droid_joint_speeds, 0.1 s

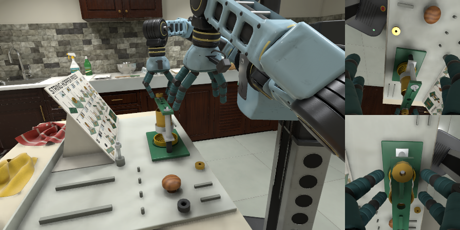R joints 121 9 -102 87 -58 86 49, 418 35 202, -1 0 -100, -91 -42 1, 48, tips 18 -32 131, 19 32 131, -19 32 131, -19 -32 131. L joints 129 95 -83 143 -53 104 89, 262 259 242, 14 -21 -97, 85 53 1, 112, tips 18 66 131, 19 -66 131, -19 -67 131, -19 66 131. Torso joints 655. Base. Camera 229 754 377, 19 -92 -34, -98 -18 -4

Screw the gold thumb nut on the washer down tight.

[-0.15, 0.07, 0.19, 0.07, -0.17, 0.17, -1.36, 0.57, 0.000, 0.000, 0.000, 0.000, 0.000, 0.000, 0.000, 0.000, 0.000, 0.000, 0.000, 0.000, 0.00, 0.00, 0.00, 0.00, 0.00, 0.00, 0.00, 0.00, 0.000, 0.000, 0.000, 0.000, 0.000, 0.000, 0.000, 0.000, 0.000, 0.000, 0.000, 0.000, 0.000, 0.000, 0.000, 0.00]
